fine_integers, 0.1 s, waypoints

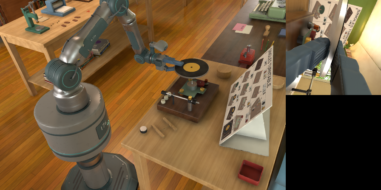R 517 338 120, 94 -34 1, -1 1 100, 8. Base. Camera 662 -810 876, -24 73 -63, 97 23 -10
51665,33800,11999,13418,9526,9521,801,0,0,0

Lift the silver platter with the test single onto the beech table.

50843,41743,8499,13300,9534,9690,51,2,-31,-1
